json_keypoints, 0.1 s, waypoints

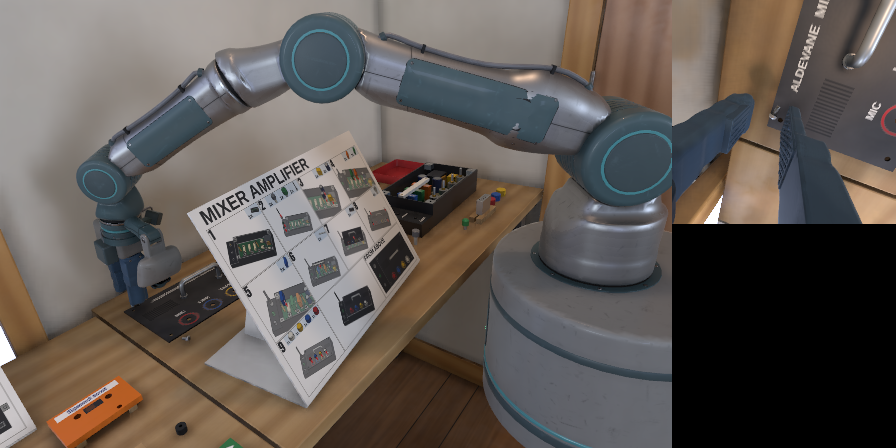R 694 395 834, 19 0 -98, -98 1 -19, 30. Base. Camera -46 691 1282, 58 -69 -43, -78 -62 -7
{"arm": {"points": [671.3, 394.9, 951.6, 718.4, 394.5, 838.4, 669.3, 394.8, 829.0]}, "base": [0.0, 0.0, 0.000]}

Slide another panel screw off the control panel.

{"arm": {"points": [672.4, 397.8, 939.5, 719.3, 396.8, 826.3, 670.2, 397.7, 817.0]}, "base": [0.0, 0.1, 0.000]}
